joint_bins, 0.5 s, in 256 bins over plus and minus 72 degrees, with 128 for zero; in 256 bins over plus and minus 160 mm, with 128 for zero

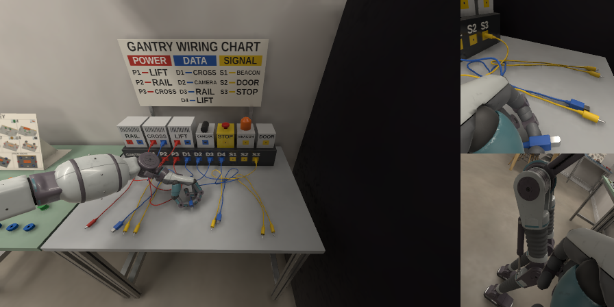R joints 77 138 -121 134 121 -48 -131, -24 -471 12, -4 0 -100, 2 100 0, 12, tips 24 36 133, 26 81 136, 8 54 93. L joints 94 53 -94 90 134 -55 -35, 623 164 12, -54 -31 -78, -50 87 0, 1, tips 25 -42 133, 29 -70 136, 9 -56 78. Torso joints 479. Base. Head 0 37. Camera 203 0 606, 80 0 -60, 0 -100 0

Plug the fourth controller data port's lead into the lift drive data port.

128 128 128 128 128 128 128 25 128 128 128 128 128 128 128 128 128 144 135 119 143 115 139 168 0 128 130 129 127 126 130 128 128 128 128 128 128 128 128 128
